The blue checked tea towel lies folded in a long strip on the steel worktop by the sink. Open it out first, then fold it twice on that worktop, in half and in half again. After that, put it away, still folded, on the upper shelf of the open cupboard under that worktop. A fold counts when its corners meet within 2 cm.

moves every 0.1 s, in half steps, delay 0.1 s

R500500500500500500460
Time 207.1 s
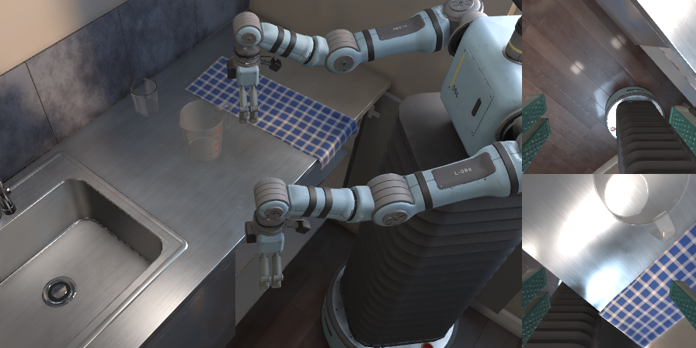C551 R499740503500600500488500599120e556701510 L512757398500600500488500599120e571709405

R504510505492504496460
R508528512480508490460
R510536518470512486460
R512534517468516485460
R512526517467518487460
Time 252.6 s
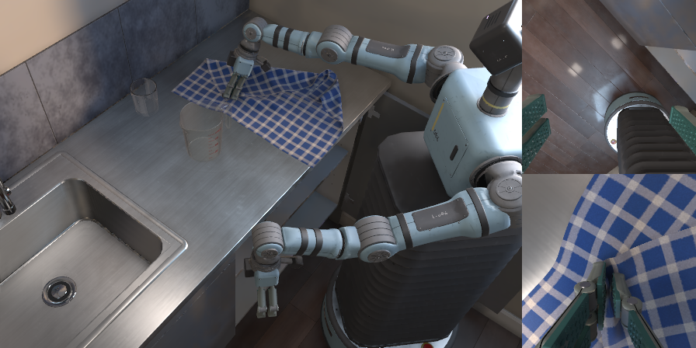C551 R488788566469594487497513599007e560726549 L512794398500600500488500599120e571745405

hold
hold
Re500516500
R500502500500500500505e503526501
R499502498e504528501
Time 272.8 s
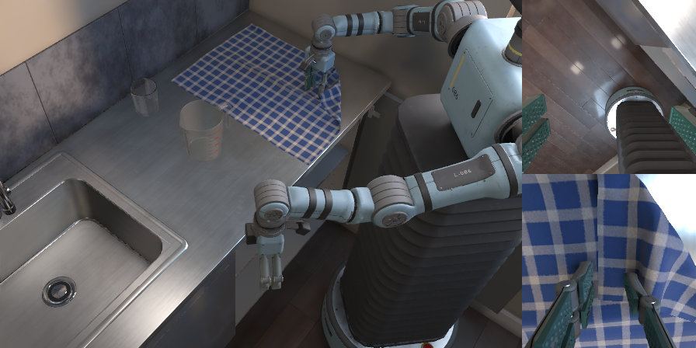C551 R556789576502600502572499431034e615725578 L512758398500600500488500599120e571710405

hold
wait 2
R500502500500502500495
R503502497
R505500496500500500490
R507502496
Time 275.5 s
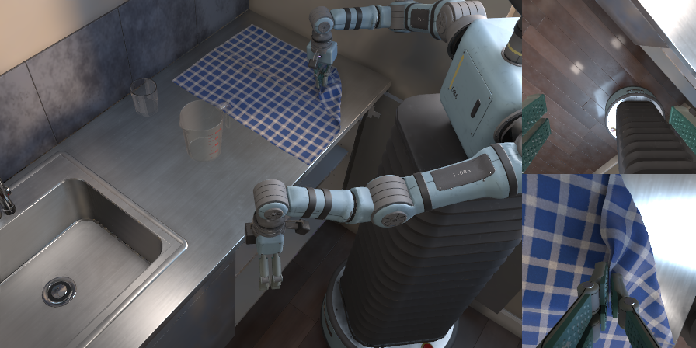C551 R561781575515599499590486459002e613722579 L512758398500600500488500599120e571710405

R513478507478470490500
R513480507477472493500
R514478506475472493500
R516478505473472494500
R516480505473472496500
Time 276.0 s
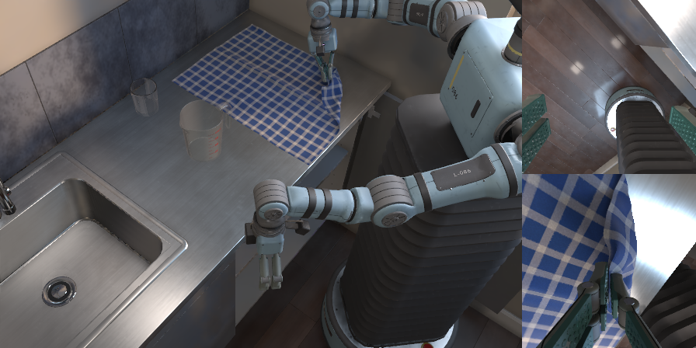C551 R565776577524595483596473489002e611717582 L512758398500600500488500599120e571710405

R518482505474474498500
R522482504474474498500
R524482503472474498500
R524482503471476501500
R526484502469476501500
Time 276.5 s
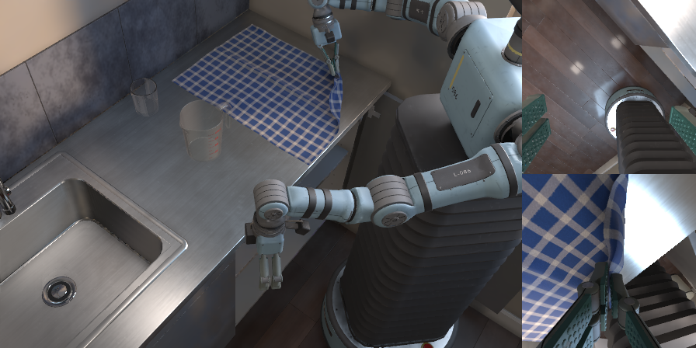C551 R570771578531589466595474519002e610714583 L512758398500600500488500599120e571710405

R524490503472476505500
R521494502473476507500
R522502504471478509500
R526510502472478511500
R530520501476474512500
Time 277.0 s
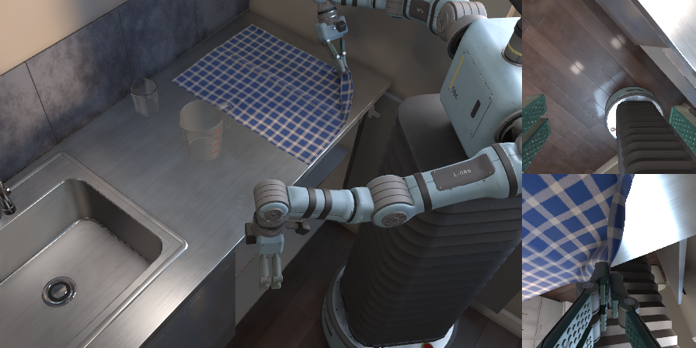C551 R576769579534579449589489543002e610713584 L512758398500600500488500599120e571710405

R530524501481470512500
R532530500485468513500
R535536499487466511500
R544540499488464508500
R548542499489464506500
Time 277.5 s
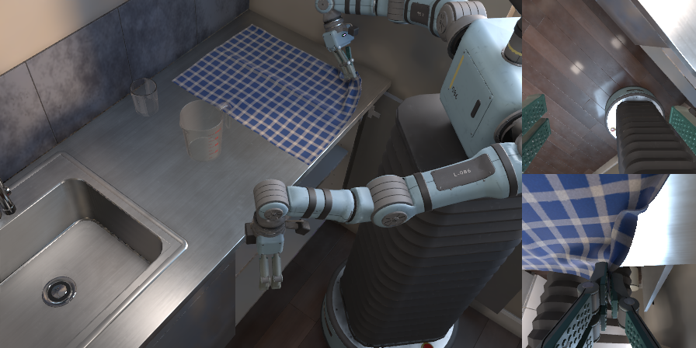C551 R584777579541574447574507567002e611717582 L512758398500600500488500599120e571710405

R552540500492468501500
R551534501492474496500
R544524501494478495500
R534512500496484495500
R519504500
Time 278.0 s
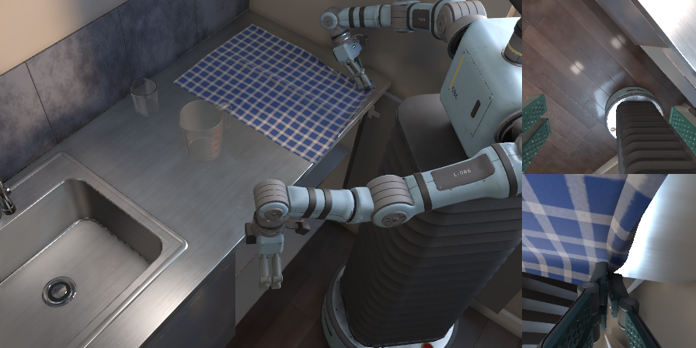C551 R597786579553570453556513582002e614722580 L512758398500600500488500599120e571710405

R506500500499496498510
hold
hold
hold
R500500500500500500506
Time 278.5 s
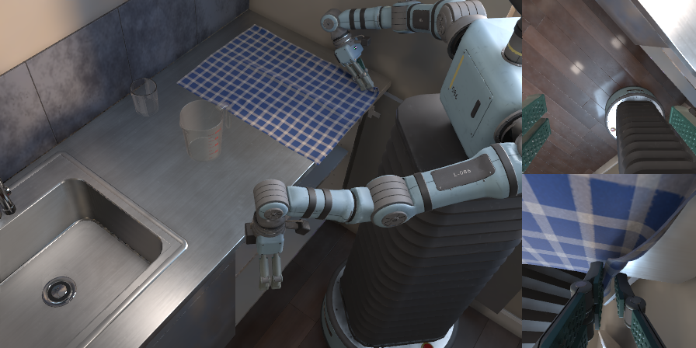C551 R599786579556569454554512583012e615723579 L512758398500600500488500599120e571710405

R501500504499494503500
R503500510497488505510
R504500513501488504500
R502498512
R472486505502506508500
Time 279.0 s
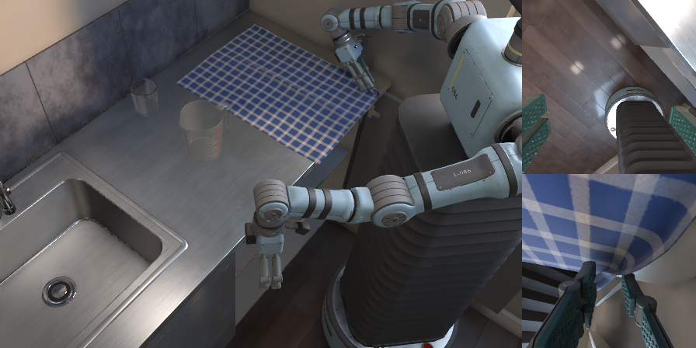C551 R599786581557570458548514587028e615723579 L512758398500600500488500599120e571710405

R442472497500516515500
R434460496499516517500
R438452497495512518500
R442450497493510519500
R449454497493510517500
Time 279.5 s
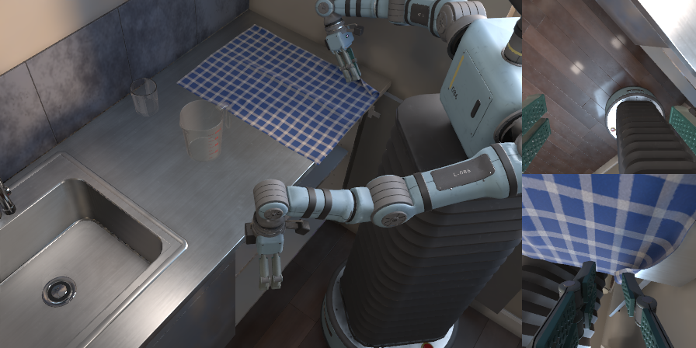C551 R585777581543576452554521582028e612718582 L512758398500600500488500599120e571710405

R468470498495508510500
R489488499
hold
hold
hold
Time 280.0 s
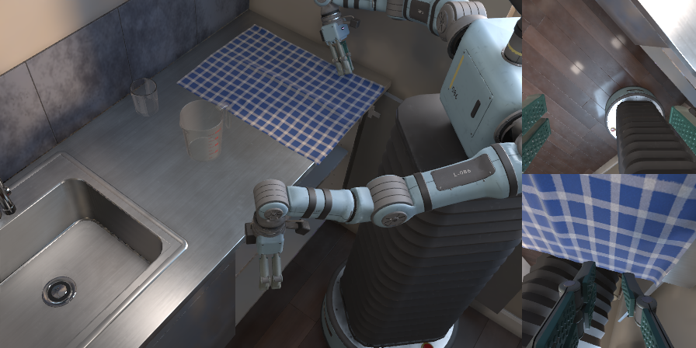C551 R580772581536577448556527579028e610714583 L512758398500600500488500599120e571710405

R485498526513500507507
R470498551524502511500
R464498564531504513500
R462498566532504515500
R460498567533504517500
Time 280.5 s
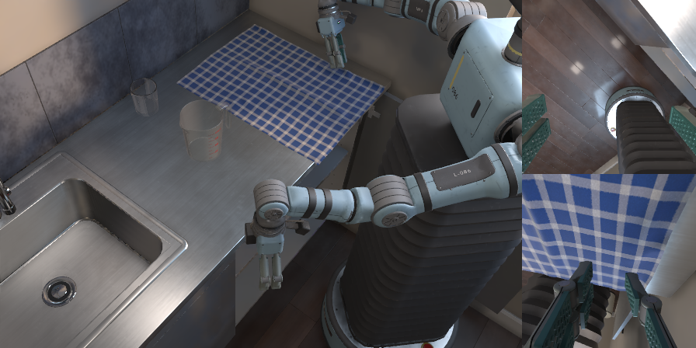C551 R574772591530587461556518581035e608712584 L512758398500600500488500599120e571710405

R460500567533504517500
R461502569531506519500
R461506569531506519500
R462514566529506520500
R463524562528508523500
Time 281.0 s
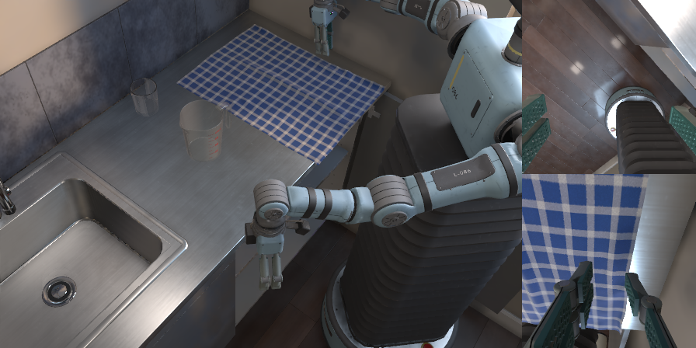C551 R564773608514598484558505581035e606710584 L512758398500600500488500599120e571710405

R469550554526508521500
R479566538522506518500
R488548521514504512500
R495520510
hold
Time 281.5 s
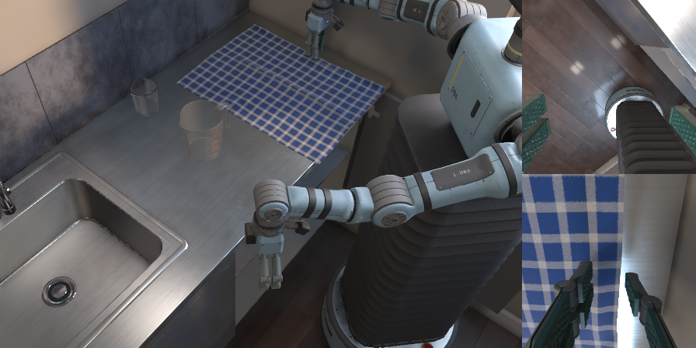C551 R559784618500600499562501578035e605714582 L512758398500600500488500599120e571710405

R500500500
hold
hold
R500504500
R500510500500502500500
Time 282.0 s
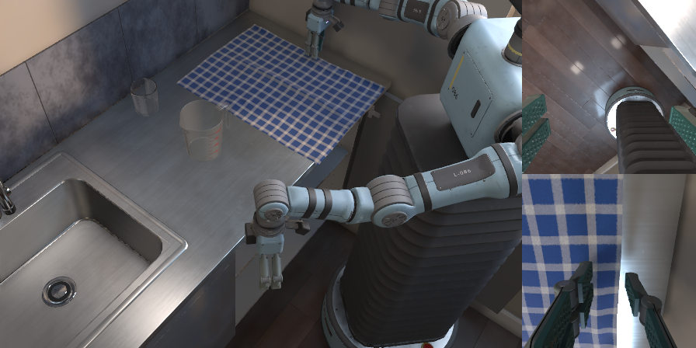C551 R559784618500600500562500578035e605714582 L512758398500600500488500599120e571710405

R500512500
R500512500
R500510500
R503510501
R503510501501502502500
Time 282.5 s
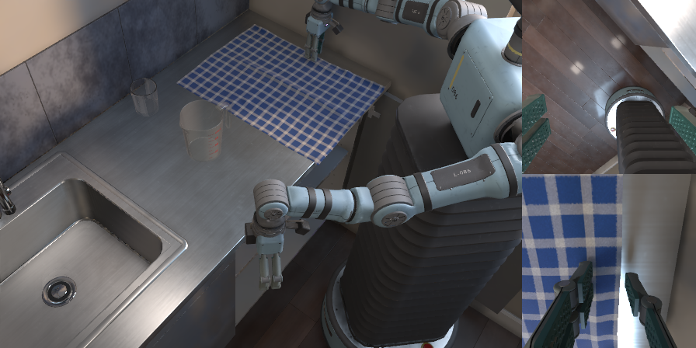C551 R559787618500600499563501578035e603716580 L512758398500600500488500599120e571710405

R500510500
R500508500
R500506500
R500506500
R500500500
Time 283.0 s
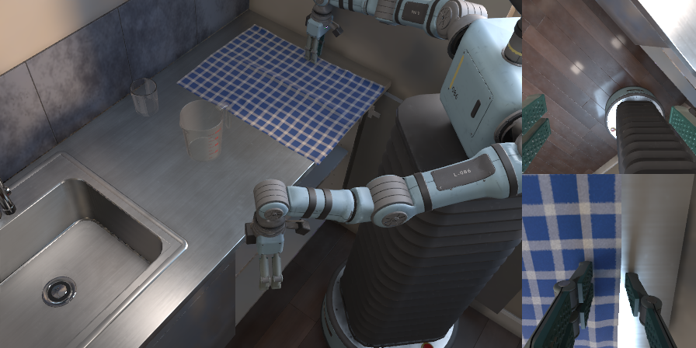C551 R559789618499600499563501577035e603716580 L512758398500600500488500599120e571710405

hold
hold
hold
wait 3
R500500500500500500495
R497500497
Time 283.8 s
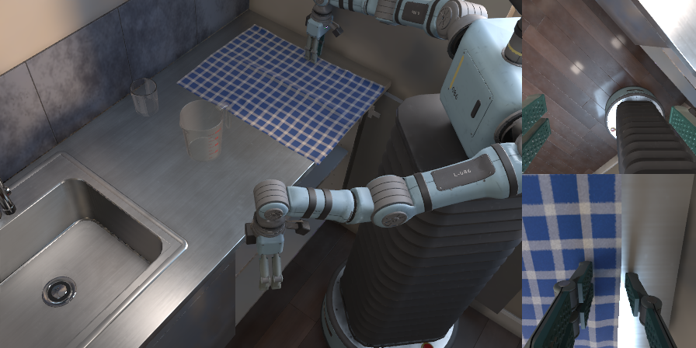C551 R559789618499600500563501577035e603716580 L512758398500600500488500599120e571710405

R496500495500500500489
R496502495
R496502495500500500490
R496500493500500500490
R496500493502500499493
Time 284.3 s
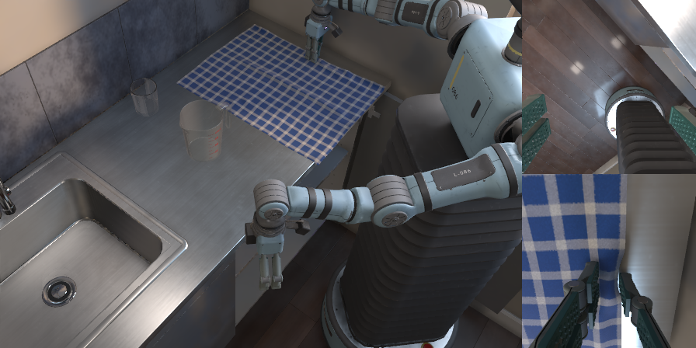C551 R558789617499600499564501577016e603717579 L512758398500600500488500599120e571710405

R496500493
R496500493501500497493
R496500495
R494498494500500500495
hold
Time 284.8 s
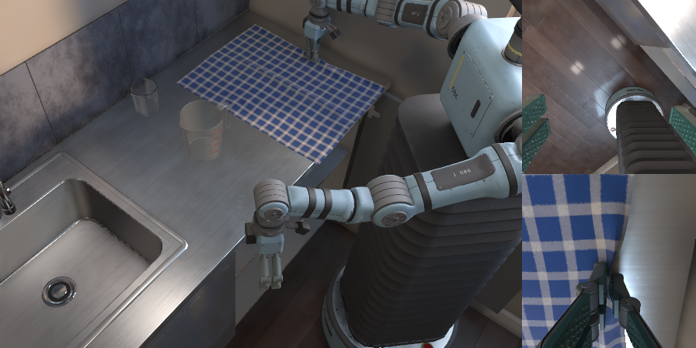C551 R557790616500600501564499577004e602718579 L512758398500600500488500599120e571710405

R499500498
hold
hold
hold
R493464490497500497500
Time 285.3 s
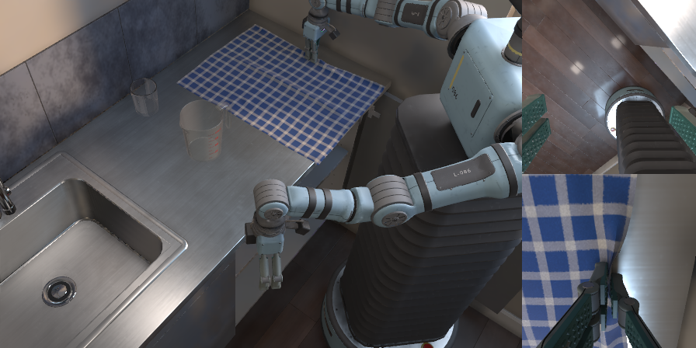C551 R556790615500600501563500577002e602718579 L512758398500600500488500599120e571710405

R485428480496500493500
R481414473496500493500
R477416467494498495500
R473420462493496498500
R472422457
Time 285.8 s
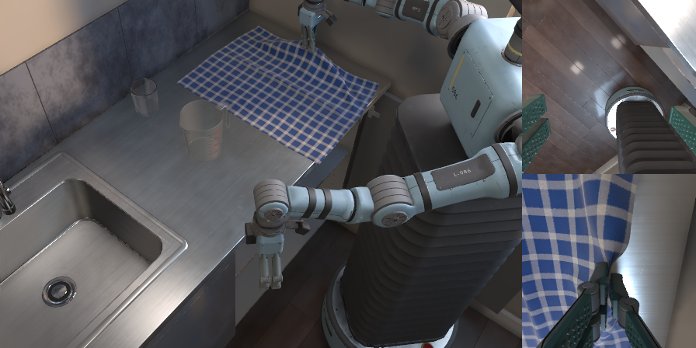C551 R551771609504600499563499578002e603713581 L512758398500600500488500599120e571710405

R468428453496496501500
R465434450497494503500
R459440444496492508500
R458448440497492509500
R457456436497492511500
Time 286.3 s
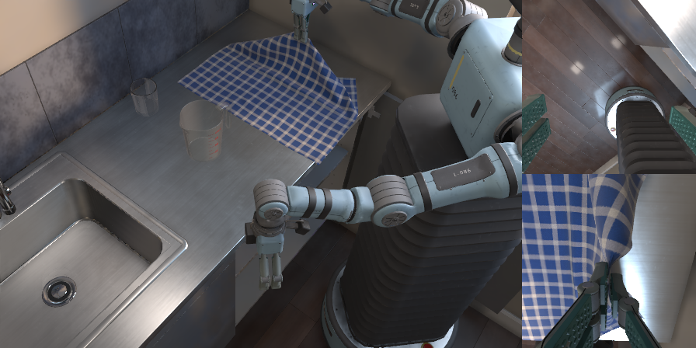C551 R542754596500600498558502581002e599710581 L512758398500600500488500599120e571710405

R454462433498492513500
R450472430496494514500
R448484428496496514500
R447504426498500513500
R450524430499502511500
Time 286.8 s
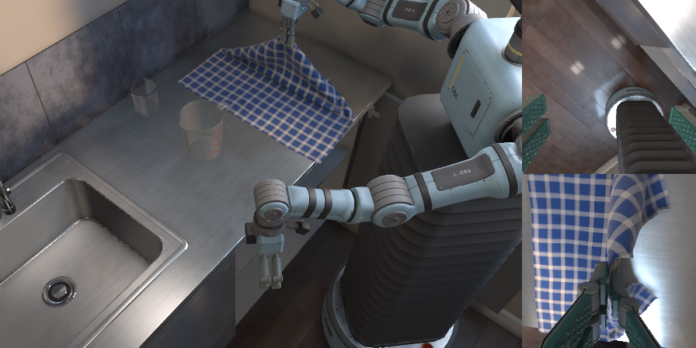C551 R529747579489599496554509584002e591714575 L512758398500600500488500599120e571710405

R451540432501506508500
R455548439502508508500
R458556440504508507500
R459558444506506506500
R460560446507506508500
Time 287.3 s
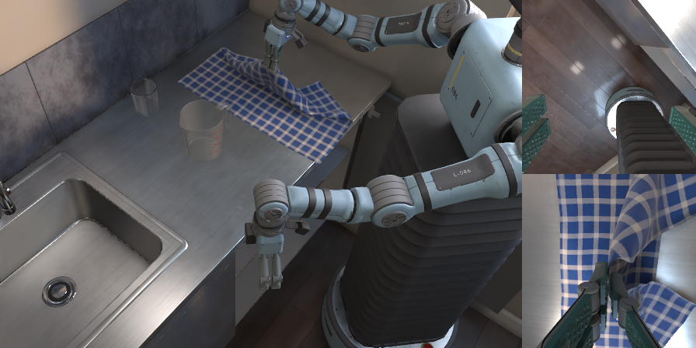C551 R517759562483599499558510581002e582725560 L512758398500600500488500599120e571710405

R462562445507504508500
R464564446507504510500
R468566451507502510500
R478552465507500508500
R486538477506500506500
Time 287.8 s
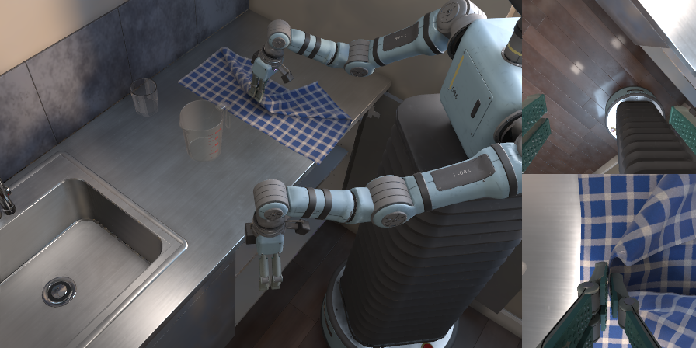C551 R508775549478597506560509580002e579733544 L512758398500600500488500599120e571710405

R494518489
hold
R500500500501500502500
hold
hold
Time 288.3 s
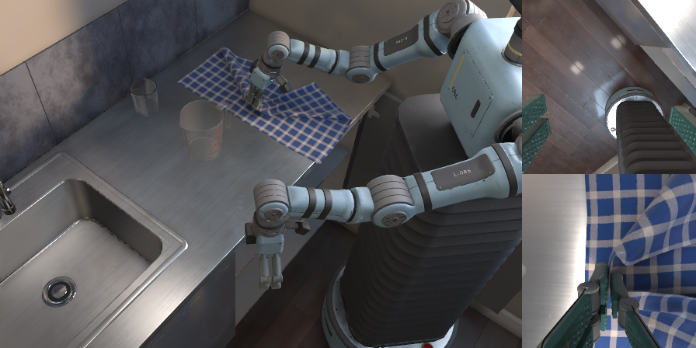C551 R506779546475597508560509580002e579736540 L512758398500600500488500599120e571710405

hold
R494530489
R487554479
R490542482
R495514491501500502510
hold
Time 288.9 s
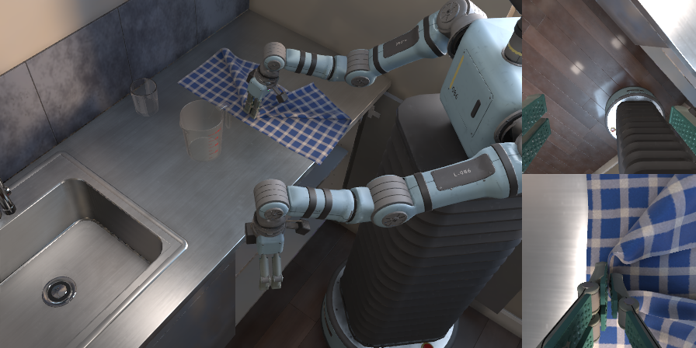C551 R504786544476597508560508580002e578736536 L512758398500600500488500599120e571710405

hold
hold
hold
hold
R499500498500500500509
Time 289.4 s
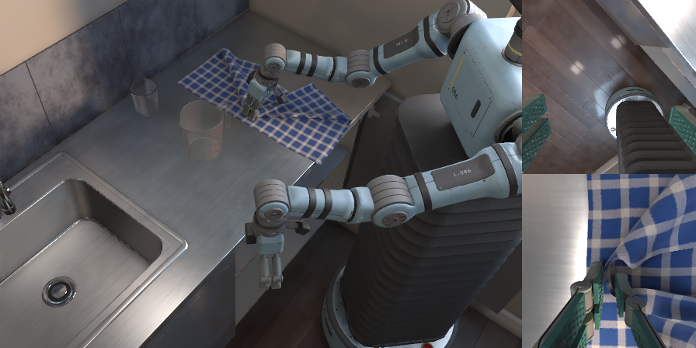C551 R504786543475597508560508580012e578736536 L512758398500600500488500599120e571710405

R496500493498500501500
R490498488498500501512
R489498485
R491494484497498499500
R496476493498500494500
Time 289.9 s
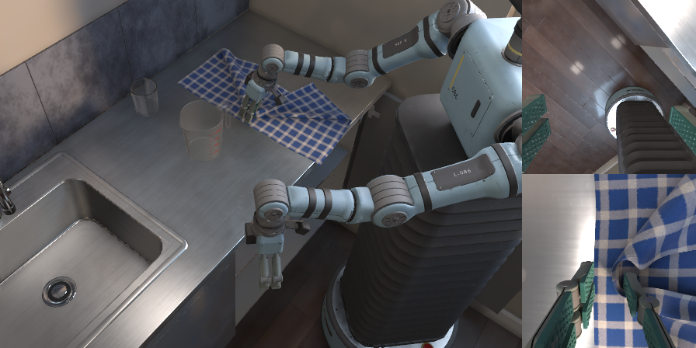C551 R503786541475597507560509580032e577735534 L512758398500600500488500599120e571710405

R503454503498502488500
R509434510498502486500
R511428509498502486500
R508450506499502490500
hold
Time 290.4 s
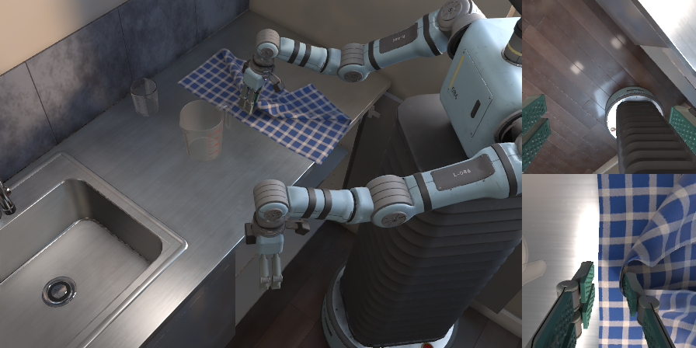C551 R503774542483598506561506579032e572730535 L512758398500600500488500599120e571710405

R502496499499500496500
hold
R500500500
hold
hold
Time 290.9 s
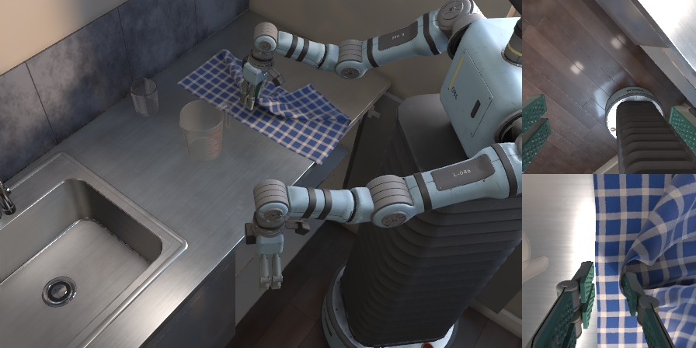C551 R504771542487599505561504579032e570728535 L512758398500600500488500599120e571710405

hold
hold
R500504500501500502500
R492532496502500508500
R486560490506498511500
R488566487506498511500
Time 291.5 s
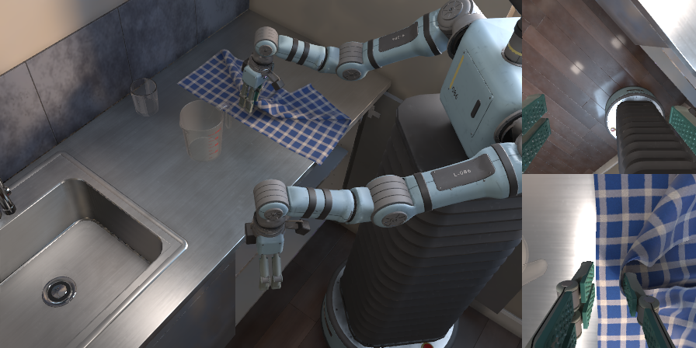C551 R503776541484598506561505579032e571729535 L512758398500600500488500599120e571710405

R491558486504498511500
R495536491503498510500
R499518496502500508500
R499506498
R503502501
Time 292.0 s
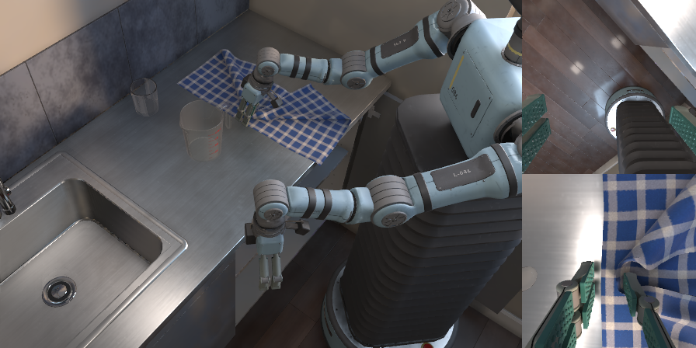C551 R501787539477597509560507580032e574734531 L512758398500600500488500599120e571710405

R507498510499500498500
R515496520501500496500
R520490525501500496500
R521480527499500496500
R521462527496502495500
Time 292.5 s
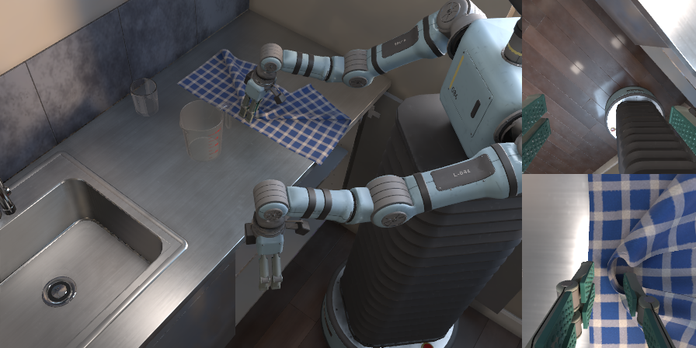C551 R504785543478597509560506580032e576735534 L512758398500600500488500599120e571710405

R522444524496500493500
R529428524497500490500
R533426525498500488500
R522452516499500490500
R508484506
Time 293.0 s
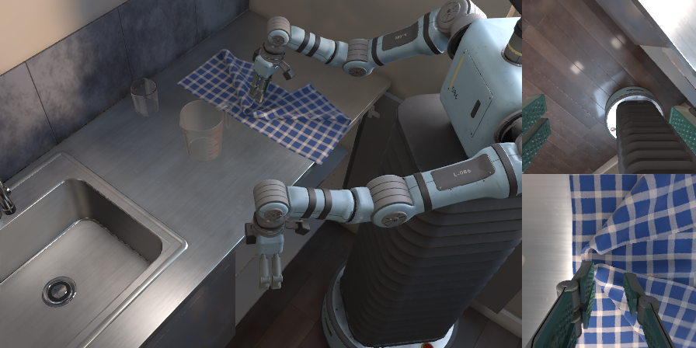C551 R511769550484598507561504579032e577732543 L512758398500600500488500599120e571710405

hold
R500500500
R503498501499498498504
R516498512501484496500
R530500522500472494500
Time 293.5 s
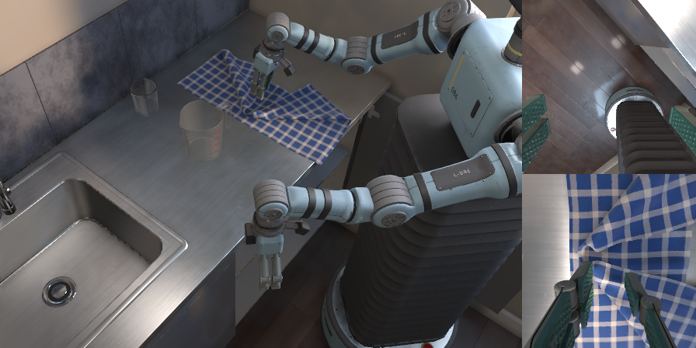C551 R512768550486599506559503580036e577731544 L512758398500600500488500599120e571710405

R537502530500466494500
R537500532500464494500
R539500530500462494500
R538502528500462494500
R536502528499464492500
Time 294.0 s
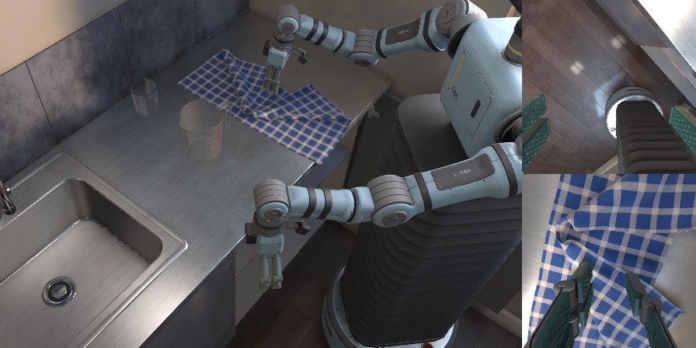C551 R521768557490599503531500595036e583732553 L512758398500600500488500599120e571710405

R536502528501464491500
R538502528501464491500
R541504529502464493500
R539504530502464493500
R537506530502464493500
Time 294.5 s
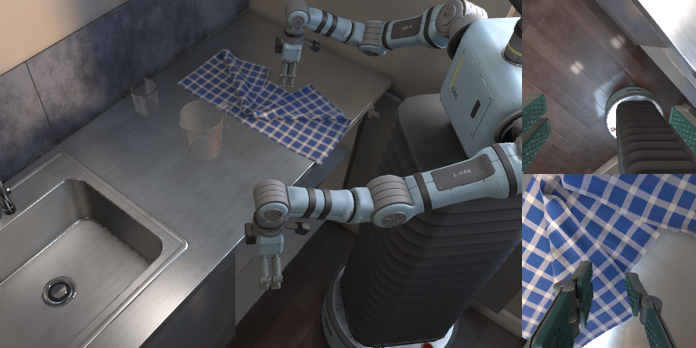C551 R531769565495600502498498600036e591730562 L512758398500600500488500599120e571710405

R539508530501464491500
R541512531501466491500
R539516532501466491500
R537520530499464492500
R535526525498464494500
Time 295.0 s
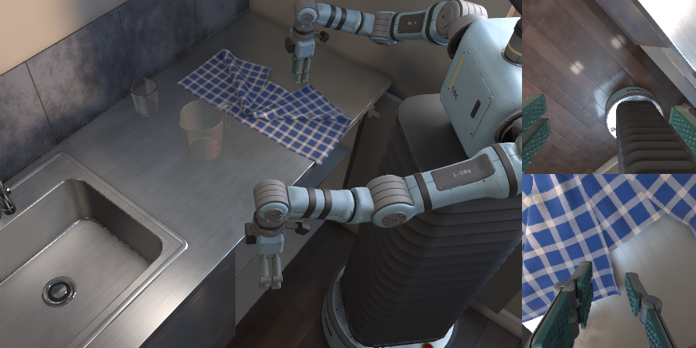C551 R541773573501600503466498594036e599727571 L512758398500600500488500599120e571710405

R531534519497464497500
R528546516496464501500
R524550516497466503500
R513532508499480503500
hold
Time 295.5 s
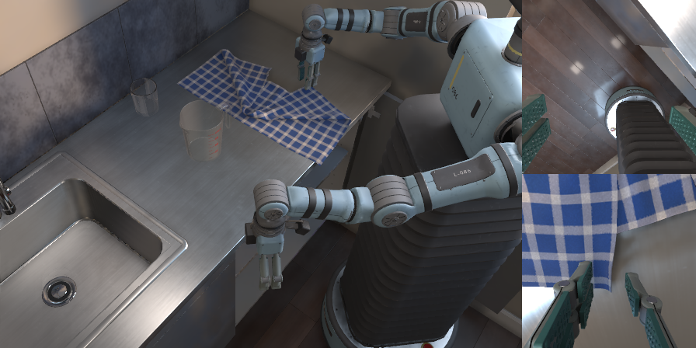C551 R548783578501600500438501579036e607726575 L512758398500600500488500599120e571710405

R500500500501500502500
hold
hold
hold
R501504497
R503508497
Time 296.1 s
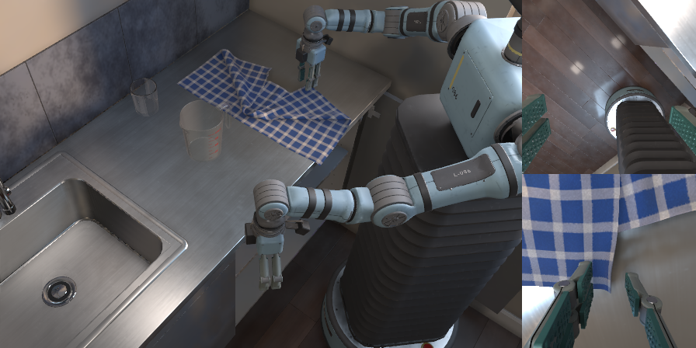C551 R549784578500600500437500578036e608726576 L512758398500600500488500599120e571710405

R505510494
R505510494497502499500
R505508494
R505508496
R505510496
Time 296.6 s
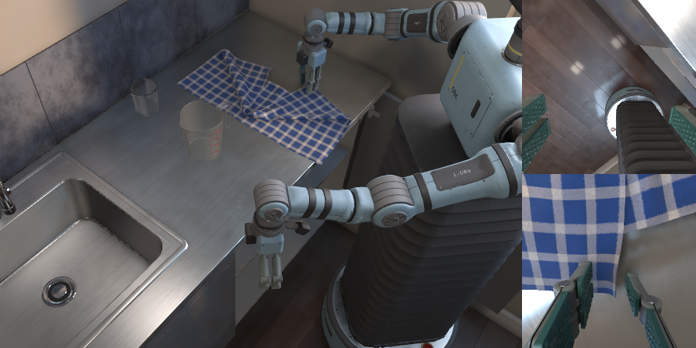C551 R549786577501600499438501579036e609727575 L512758398500600500488500599120e571710405

R505510494500502500500
R503508497
R501508497
R500508500
R500506500
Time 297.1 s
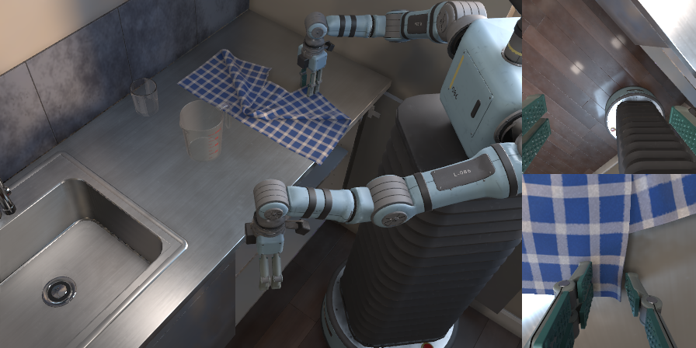C551 R550789576501600499439501579036e610728574 L512758398500600500488500599120e571710405

R500506500
R500500500
hold
hold
hold
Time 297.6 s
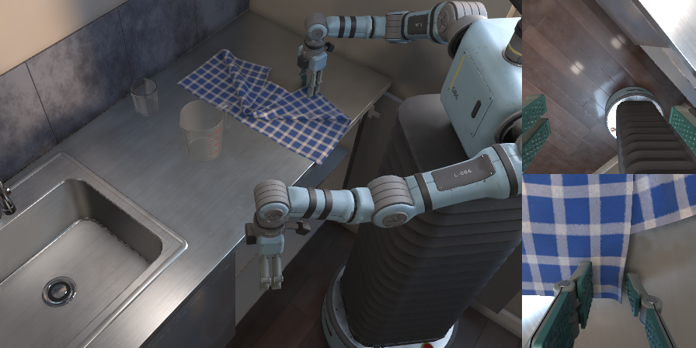C551 R550789576501600499439501579036e610728574 L512758398500600500488500599120e571710405

hold
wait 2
R502502499500500500495
R503502497
R505500494500500500488
R505502494
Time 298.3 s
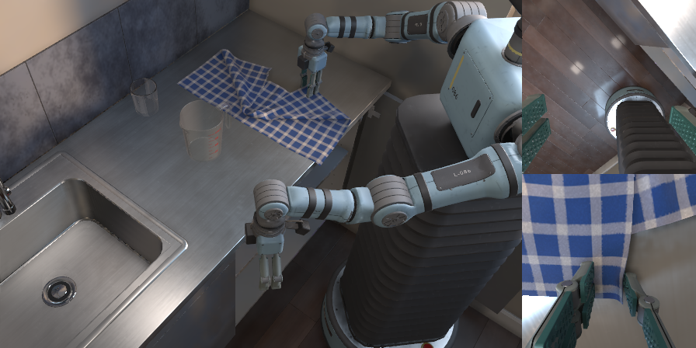C551 R551789576501600499439501579031e610728574 L512758398500600500488500599120e571710405

R505502494500500500490
R505500494500500500490
R505500494500500500494
R505500494501500502500
R506500492501500502497
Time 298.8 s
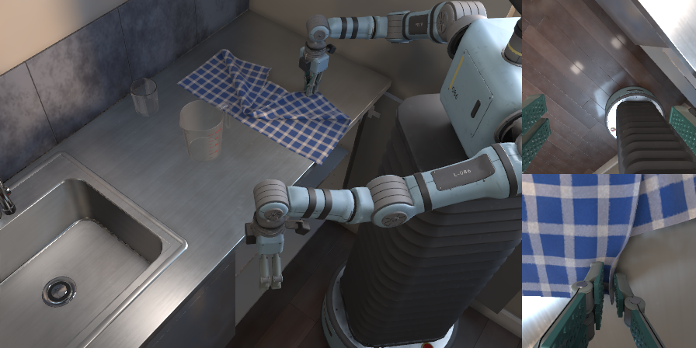C551 R552789574501600500439501579009e611728574 L512758398500600500488500599120e571710405

R506500492
R505500494500500500495
R503500497
hold
R502502499
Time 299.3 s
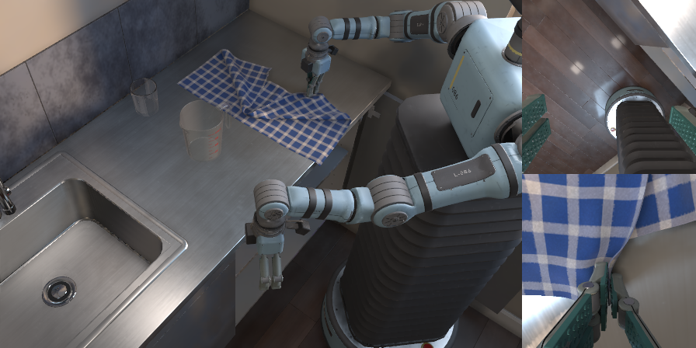C551 R553789573500600500439500579002e613728575 L512758398500600500488500599120e571710405

hold
hold
hold
R500462487497494497500
R503430476496490495500
R502442480
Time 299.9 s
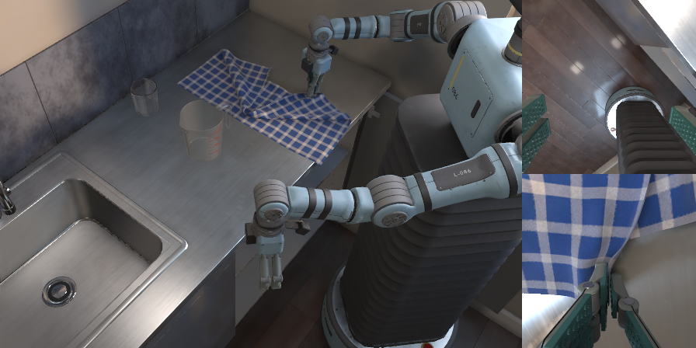C551 R553787572501600499438501578001e613727576 L512758398500600500488500599120e571710405

hold
hold
R500500500500498500500
hold
hold
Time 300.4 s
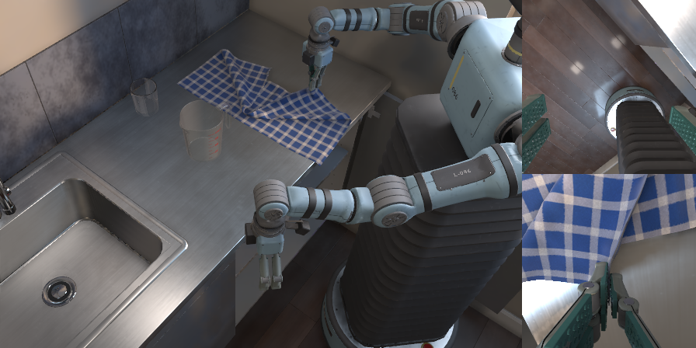C551 R553779569503600498435503576001e611724578 L512758398500600500488500599120e571710405

R500478487497516499500
R498458475494530495500
R499450469492536494500
R498454467492538494500
R499456463490538495500
